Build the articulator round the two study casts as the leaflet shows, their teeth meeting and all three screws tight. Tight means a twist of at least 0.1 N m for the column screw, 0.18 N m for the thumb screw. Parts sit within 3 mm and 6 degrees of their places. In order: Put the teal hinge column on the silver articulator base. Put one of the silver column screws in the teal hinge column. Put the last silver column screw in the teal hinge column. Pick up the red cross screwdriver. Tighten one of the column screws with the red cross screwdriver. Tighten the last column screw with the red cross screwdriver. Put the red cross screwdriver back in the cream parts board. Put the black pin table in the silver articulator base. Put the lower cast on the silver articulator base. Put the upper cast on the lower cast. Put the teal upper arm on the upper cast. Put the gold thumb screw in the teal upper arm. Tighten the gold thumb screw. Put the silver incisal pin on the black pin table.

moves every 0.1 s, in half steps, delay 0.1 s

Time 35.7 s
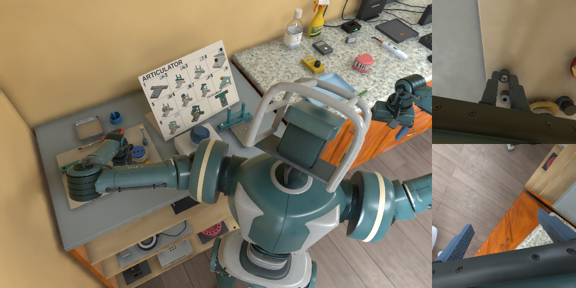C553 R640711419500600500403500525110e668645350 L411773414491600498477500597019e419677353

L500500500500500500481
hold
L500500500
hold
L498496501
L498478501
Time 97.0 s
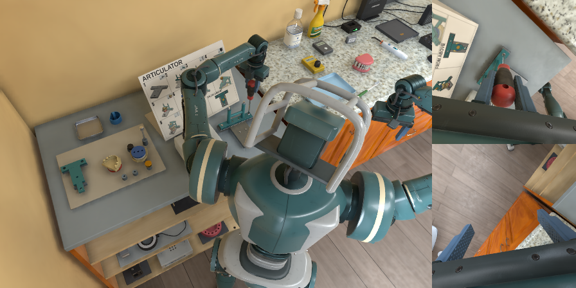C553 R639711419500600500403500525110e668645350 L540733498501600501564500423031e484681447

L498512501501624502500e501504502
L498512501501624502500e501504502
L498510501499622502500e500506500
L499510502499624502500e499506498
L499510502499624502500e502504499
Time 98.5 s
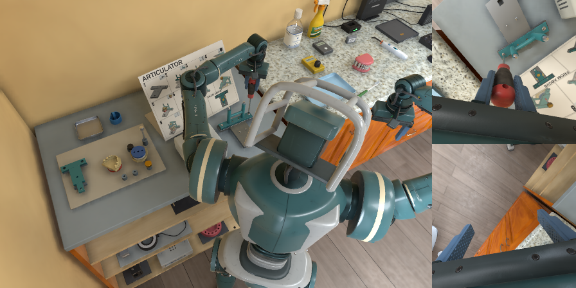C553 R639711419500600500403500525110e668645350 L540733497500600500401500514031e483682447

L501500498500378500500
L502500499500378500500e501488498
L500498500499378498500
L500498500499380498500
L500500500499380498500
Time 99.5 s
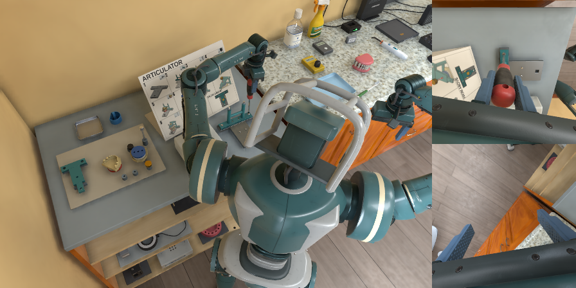C553 R640711419500600500403500525110e668645350 L540733498501600501546500411031e484679447

L501498502499378498500
L501500502499378498500
L501500502500378500500
L500500500500378500500
L500500500500378500500e502490499
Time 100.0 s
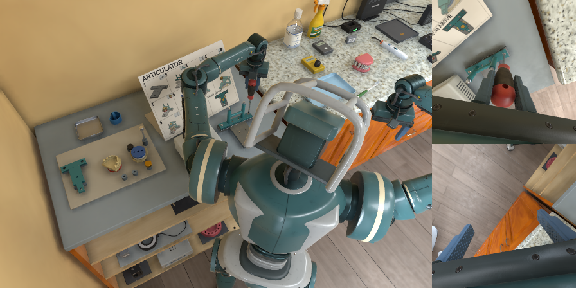C553 R639711419500600500403500525110e668645350 L540732498500600501600500501031e484679447

L500500500500378500500
L500498500500378500500
L500500500500378500500
L500500500499386498500
L500500500499428498500
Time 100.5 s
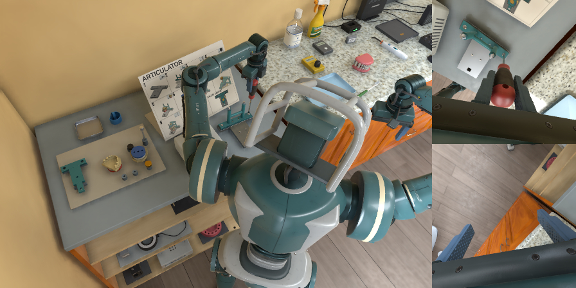C553 R639711419500600500403500525110e668645350 L539733498499600501545499589031e485677447

L498498499500472500500
hold
L500500500
hold
L502508499
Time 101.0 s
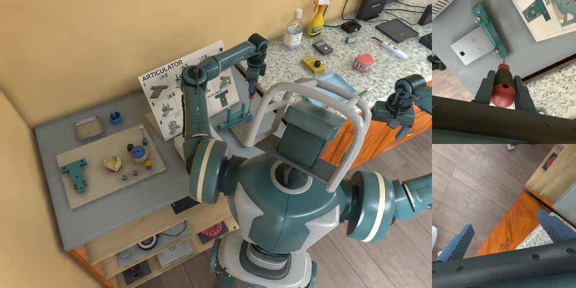C553 R639711419500600500403500525110e668645350 L539732498499600501525499597031e484677446

L502514499500508500500
L502514499500548500500
L500510500500592500500
L500510500500616500500
L498510501500622500500
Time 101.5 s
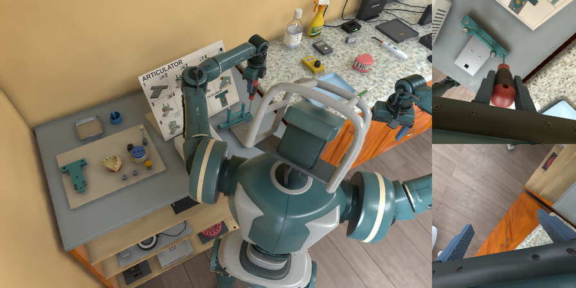C553 R639711419500600500403500525110e668645350 L540733498500600501571499570031e484678447

L500510500500624500500
L500510500500624500500e498504501
L500510500501624502500e500500500
L500510500501624502500
L500510500500624500500
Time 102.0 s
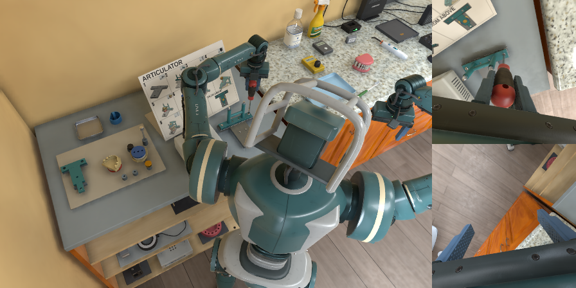C553 R640711419500600500403500525110e668645350 L540733498500600502595500468031e484679447

L498510501500624500500
L498510501500624500500
L498510501500624500500
L498512501501624502500
L500510500501622502500
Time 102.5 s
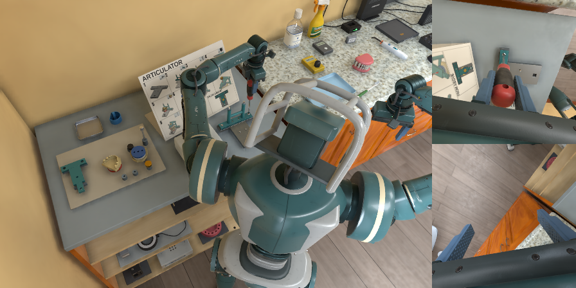C553 R640711419500600500403500525110e668645350 L540734498501600501515501401031e483680447

L500512500501624502500
L498512501499624502500
L498512501498624501500
L498512501498622501500
L500512500501624502500
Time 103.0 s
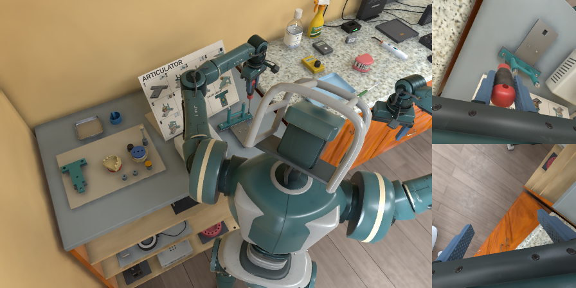C553 R639711419500600500403500525110e668645350 L540734497501600500419501442031e483682447

L500512500501624502500
L501512502499624502500
L499510502498616501500e502502501
L499502502500574500500e500494500
L500496500500522500500
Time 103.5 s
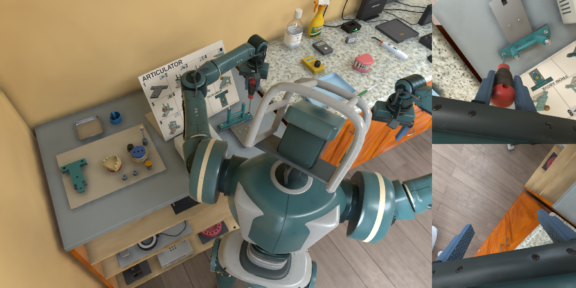C553 R639711419500600500403500525110e668645350 L540734497501600500406501534031e484682447

L500494500500458500500
L500494500500408500500
L500496500500384500500
L500498500500380500500
L500500500500378500500
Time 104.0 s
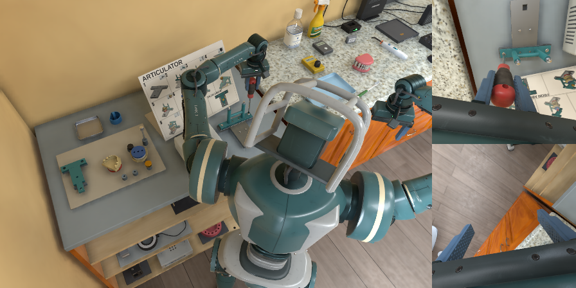C553 R639711419500600500403500525110e668645350 L540733497500600500408500461031e484681447

L500500500499378498500
L502500499499378498500
L500500500500378500500
L499500498500378500500
L499498498500378500500
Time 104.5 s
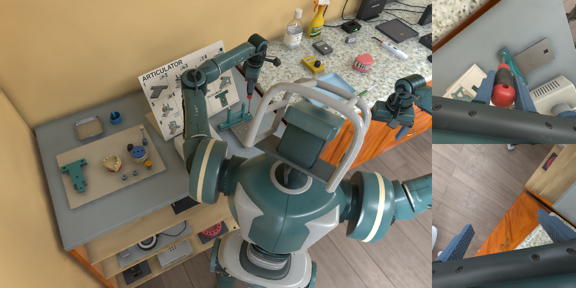C553 R640711419500600500403500525110e668645350 L540733498501600500492501400031e484681447

L500498500499378498500e500492500
L502500499500378500500
L502500499500378500500
L502500499500378500500
L500500500500378500500
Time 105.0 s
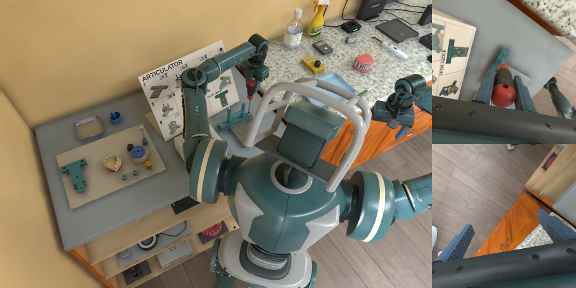C553 R640711419500600500403500525110e668645350 L540733498500600501586500448031e484679447

L500500500500378500500
L501500502500380500500e501490498
L501500502500378500500
L500498500500378500500
L500498500500378500500
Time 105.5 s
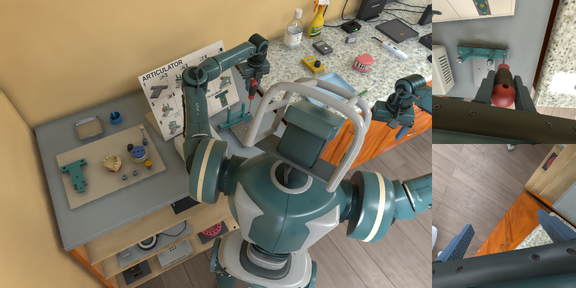C553 R640711419500600500403500525110e668645350 L540733498499600501585500553031e485678447

L500498500499378498500
L500500500499386498500
L498500501500426500500
hold
hold
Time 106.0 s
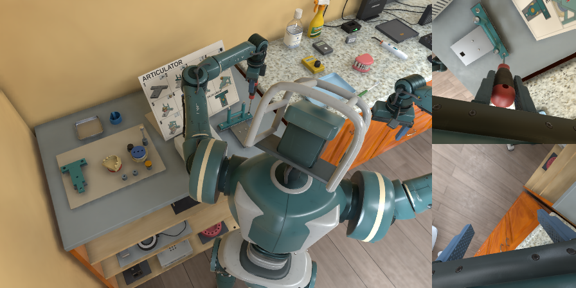C553 R639711419500600500403500525110e668645350 L539733498500600500525500597031e485677447

L500500500500500500500
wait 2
L502508499
L501516498500508500500
L501514498500548500500
L500512500500592500500
L500512500500616500500
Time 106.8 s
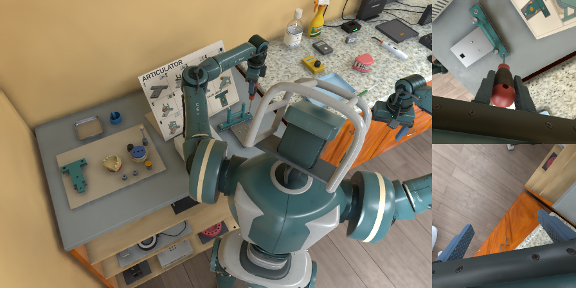C553 R639711419500600500403500525110e668645350 L540734497499600501545499589032e485678447

L500512500500624500500
L500512500500624500500
L501512502500622500500e501506502
L500512500500622500500e498502501
L500510500500624500500
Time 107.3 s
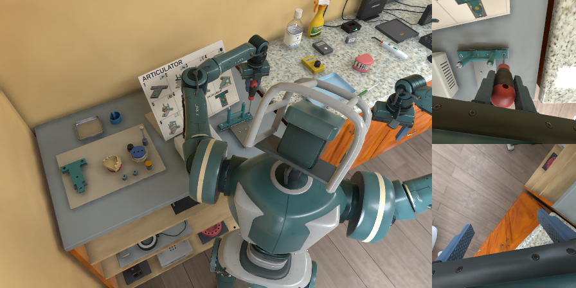C553 R639711419500600500403500525110e668645350 L540734498500600501600500501031e485679447

L500510500500624500500
L500510500500624500500
L500510500500622500500
L500512500500624500500
L498512501498624501500
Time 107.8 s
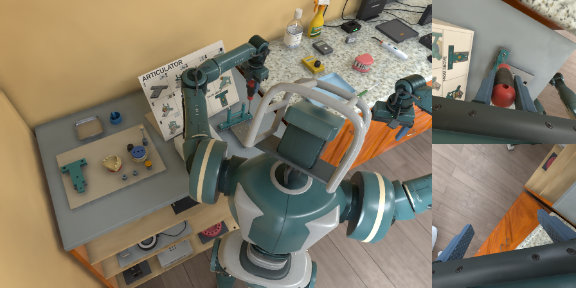C553 R639711419500600500403500525110e668645350 L540734498500600501547501412031e484680447

L498512501498624501500
L498512501498622501500
L500512500498622501500
L500512500498624501500
L500510500498624501500
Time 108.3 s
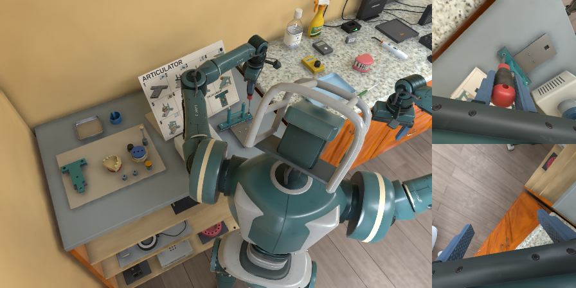C553 R639711419500600500403500525110e668645350 L540734497501600501442501418031e484681447

L500510500500622500500
L500510500500622500500
L501510502498624501500e502502499
L501508502498616501500e504498501
L502502501500576500500
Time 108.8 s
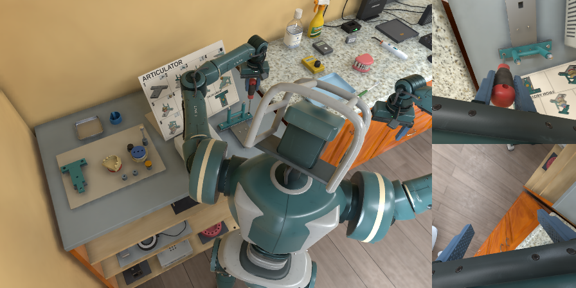C553 R639711419500600500403500525110e668645350 L540734497500600500401500514031e484682447

L502494499500522500500
L502492499500458500500
L499494498500408500500
L499498498500384500500
L498500499499378498500
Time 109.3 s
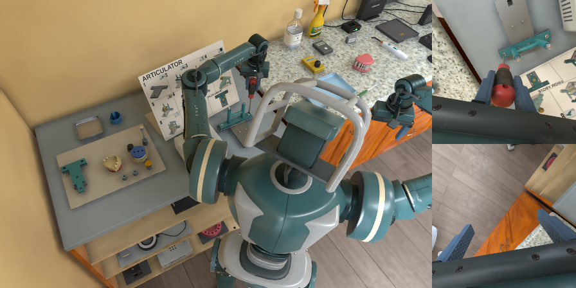C553 R640711419500600500403500525110e668645350 L540733497500600500400500492031e484681447

L500500500499378498500
L500500500500378500500
L502500499500380500500
L500500500500378500500
L500500500500378500500
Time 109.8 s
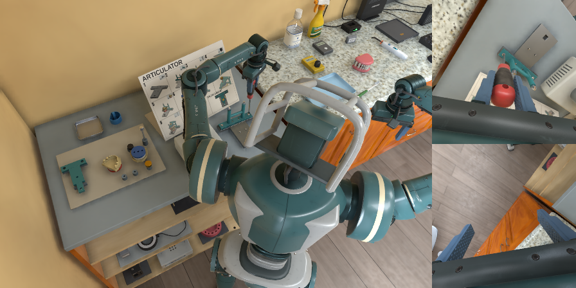C553 R640711419500600500403500525110e668645350 L541733497501600500461500408031e484681447

L500498500500378500500
L500498500500378500500e499490498
L500500500501378498500
L500500500502378499500
L500500500500378500500
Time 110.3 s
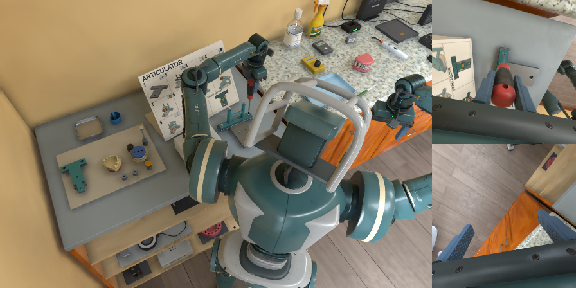C553 R639711419500600500403500525110e668645350 L540733498501600501565500424031e484679447

L500498500500378500500
L500500500499378498500
L500500500499378498500
L500500500500378500500e504490499
L502498501500378500500
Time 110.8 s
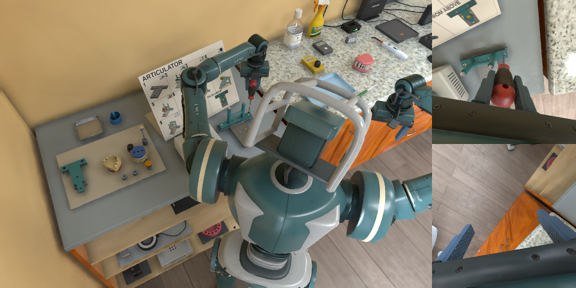C553 R639711419500600500403500525110e668645350 L540733498500600501597499523031e484678447

L502498501500378500500
L500498500499378498500
L498500501499386498500
L498500501500428500500
L500500500498472501500
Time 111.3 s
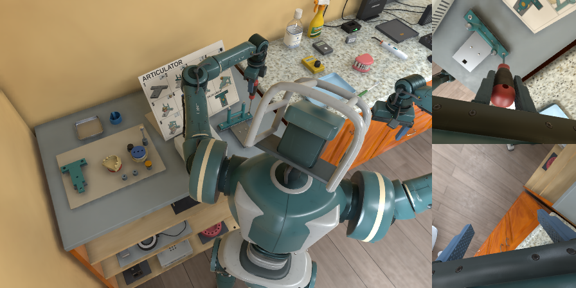C553 R639711419500600500403500525110e668645350 L540733498500600501529499596031e485676446

hold
L500500500500500500500
hold
hold
L498508501
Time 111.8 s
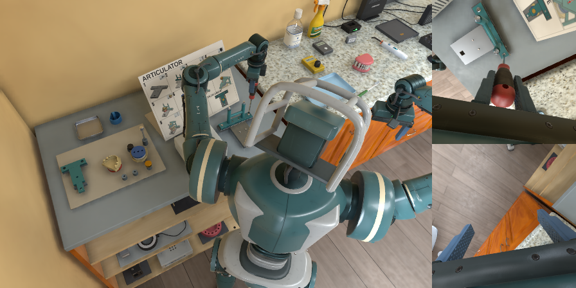C553 R639711419500600500403500525110e668645350 L540733498499600501524500597031e485676447

L498516501500508500500
L498514501500548500500
L500510500500592500500
L501510502500616500500
L501510502500622500500
